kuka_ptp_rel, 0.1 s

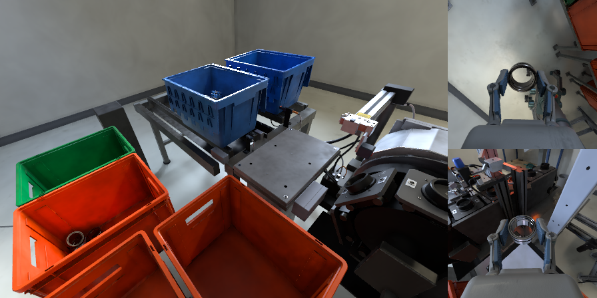R joints 100 115 -80 85 -153 70 72, 190 -937 986, -8 -92 -38, -100 8 0, 52. L joints 85 59 -51 115 81 -107 50, 501 302 888, 21 0 -98, 0 -100 0, 53. Torso joints 187. Base. Camera 378 -619 1212, 77 -2 -63, -8 -100 -6

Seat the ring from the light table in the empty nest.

R: PTP_REL {A1 0.02, A2 0.16, A3 0.10, A4 0.24, A5 0.00, A6 0.09, A7 -0.02}
R: GRIP(42.6)
L: PTP_REL {A1 -0.06, A2 0.18, A3 0.08, A4 0.13, A5 0.08, A6 0.08, A7 -0.02}
L: GRIP(43.8)
SET_base({forward 10.0, left -12.0, turn_left 2.54})
